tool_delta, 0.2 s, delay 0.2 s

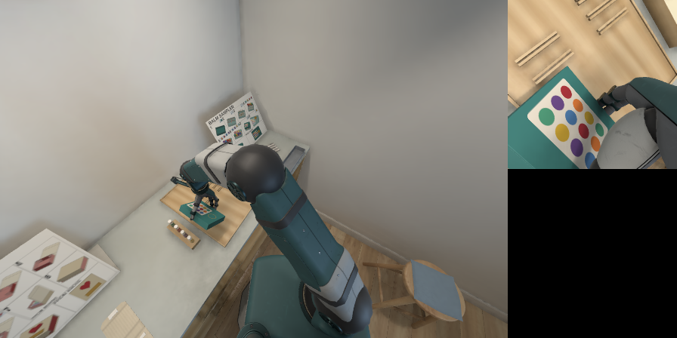R -216 682 313, -20 77 -60, 42 62 66, 96, tips 15 -17 119, 21 112 121, 4 111 122. Base. Head 9 51. Camera 815, 0 78 63, 100 0 0

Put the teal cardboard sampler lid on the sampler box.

R512471521492482449500t499507502i500488504m500494501 B500500500
